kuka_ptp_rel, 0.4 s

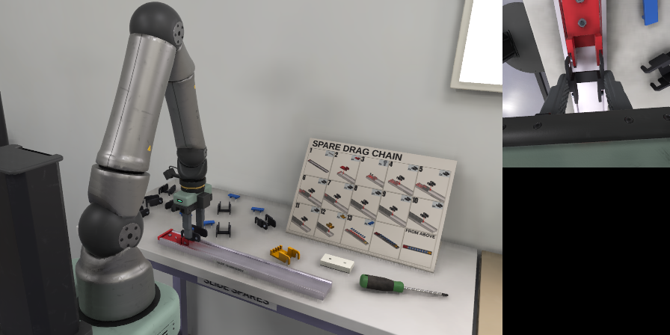R joints 8 17 20 136 -13 28 -66, 377 58 61, 0 0 -100, 100 -3 0, 42. Torso joints 531. Base. Camera -469 -567 603, 83 45 -32, 48 -88 2

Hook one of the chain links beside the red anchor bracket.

PTP_REL {A1 -0.05, A2 0.47, A3 -0.05, A4 -0.27, A5 -0.34, A6 -0.13, A7 -0.24}
GRIP(32.2)
